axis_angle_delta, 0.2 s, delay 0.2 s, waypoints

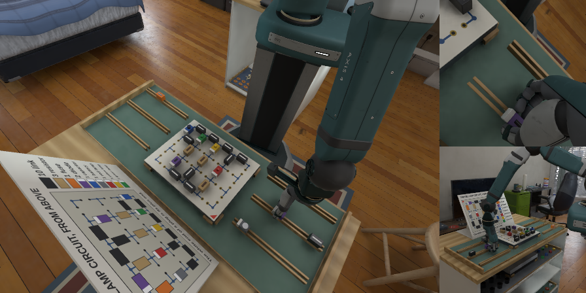R 562 162 44, 59 -13 -80, -78 17 -60, 11, tips 17 47 120, 22 72 99, 5 75 105. Base. Camera 785 68 599, -53 -20 -83, -43 90 5

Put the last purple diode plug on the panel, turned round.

position: 0.0 0.0 1.5; gripper: 0.0; thumb: 0.2 0.9 -0.4; index: 0.0 -0.2 0.0; middle: 0.0 -0.2 0.0
base: 0.0 0.0 0.0
